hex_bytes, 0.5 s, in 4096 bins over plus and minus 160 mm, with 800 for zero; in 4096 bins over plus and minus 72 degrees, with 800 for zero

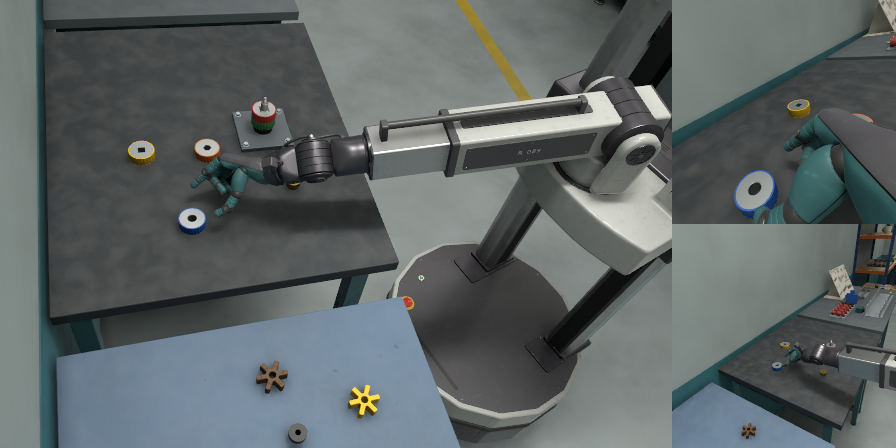R -107 965 785, -59 64 -49, -64 -1 77, 43, tips 15 5 122, 15 90 122, 6 36 87, -8 31 79, -18 32 70. Base. Camera 1015, 12 78 61, 99 -15 0

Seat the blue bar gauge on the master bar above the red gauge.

81B7C686C8167FA7ED88C800800800800800800800800800800800800800800800800800800
